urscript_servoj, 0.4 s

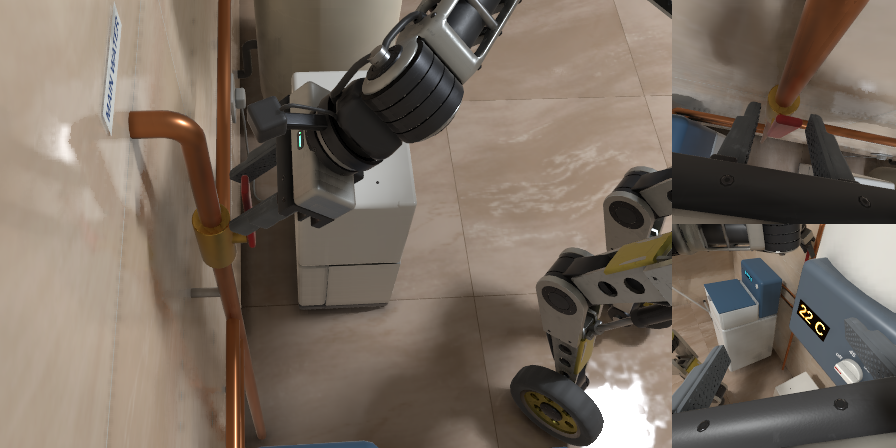R joints 69 35 -27 93 -57 89 -57, 422 -89 1250, -16 92 -36, 89 29 35, 110. L joints 102 -2 91 104 115 66 -65, 402 615 1078, 47 46 -75, 71 -71 1, 44. Torso joints 430. Camera 134 829 1677, 28 -37 -89, -75 -66 4
servoj([1.2115, 0.6063, -0.4712, 1.6179, -0.9967, 1.5563, -1.0022]) # right
rq_move(0) # right
servoj([1.7863, -0.0332, 1.5867, 1.8082, 2.0104, 1.1537, -1.1424]) # left
rq_move(152) # left
set_torso([0.430])

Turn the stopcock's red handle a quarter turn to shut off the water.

servoj([1.7866, -0.0333, 1.5857, 1.8077, 2.0091, 1.1542, -1.1415]) # left
rq_move(255) # left
